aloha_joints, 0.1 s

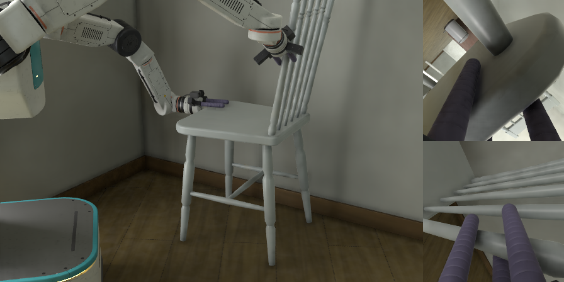R joints 123 -12 11 64 91 -39 -23, 852 122 709, 49 72 -48, 1 55 83, 34. L joints 78 33 -10 46 -90 105 -26, 742 529 445, 87 -50 0, 43 75 50, 48. Torso joints 380. Camera 315 -1495 1024, 17 93 -33, 98 -19 -2
[1.370, 0.582, -0.178, 0.807, -1.569, 1.827, -0.460, 0.41, 2.146, -0.205, 0.188, 1.109, 1.597, -0.674, -0.393, 0.29, 0.380]

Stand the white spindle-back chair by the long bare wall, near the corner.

[1.372, 0.581, -0.180, 0.812, -1.568, 1.828, -0.460, 0.76, 2.150, -0.206, 0.188, 1.113, 1.596, -0.673, -0.392, 0.64, 0.381]
